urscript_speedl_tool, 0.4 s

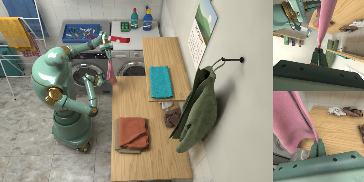R -200 1444 1181, 82 53 22, 37 -21 -91, 3. L -191 1224 1280, 30 38 -88, 95 0 32, 4. Base. Camera 2450, 3 80 60, 100 -3 0

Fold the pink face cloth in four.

speedl(in_tool([0.000, 0.000, 0.000, 0.00, 0.00, 0.00]), a=5) # right
rq_move(255) # right
speedl(in_tool([0.000, 0.000, 0.000, 0.00, 0.00, 0.00]), a=5) # left
rq_move(255) # left
set_base([0.001, 0.000, 0.000])
